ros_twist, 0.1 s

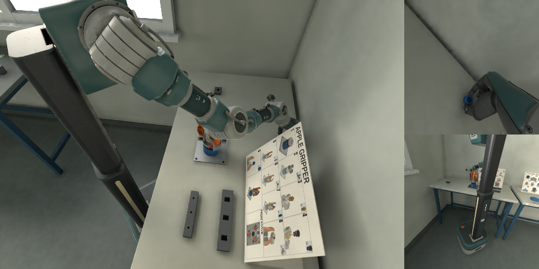R 656 -234 818, 0 0 -100, 91 -42 0, 12, tips 15 25 124, 15 62 126, 6 44 75, -10 40 66, -21 39 60. Base. Camera -13 -571 1653, 32 52 -79, 85 -53 -1

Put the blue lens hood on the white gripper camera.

twist: {linear: {x: 0.000, y: 0.000, z: 0.000}, angular: {x: 0.00, y: 0.00, z: 0.00}}
gripper: {position: 0.000}
thumb: {thumb_x: -0.001, thumb_y: -0.026, thumb_z: 0.001}
index: {index_x: 0.002, index_y: 0.030, index_z: -0.008}
middle: {middle_x: 0.000, middle_y: 0.000, middle_z: 0.000}
ring: {ring_x: 0.000, ring_y: 0.000, ring_z: 0.000}
little: {little_x: 0.000, little_y: 0.000, little_z: 0.000}
cmd_vel: {linear: {x: 0.000, y: 0.000}, angular: {z: 0.00}}
